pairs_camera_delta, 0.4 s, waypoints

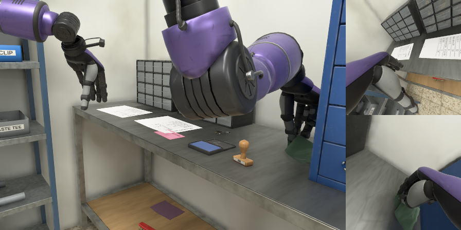R 446 80 966, 1 98 22, 85 -12 51, 0, tips 28 75 215, 41 96 219, 10 94 218, -17 75 98, -38 73 89. L -349 -62 1174, -1 98 22, -11 21 -97, 168, tips 26 19 216, 37 -182 218, 7 -183 219, -22 -184 213, -49 -181 180. Camera 1207, 1 -98 -22

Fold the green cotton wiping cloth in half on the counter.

R: position x=+2 y=-41 z=-8 rotation rx=-0.2 ry=-0.1 rz=+0.5 thumb thumb_x=+1 thumb_y=+13 thumb_z=-5 index index_x=-2 index_y=-8 index_z=-3 middle middle_x=+0 middle_y=-7 middle_z=-3 ring ring_x=+0 ring_y=+0 ring_z=+0 little little_x=+1 little_y=+0 little_z=+0 | L: rotation rx=+0.1 ry=+0.0 rz=+0.0
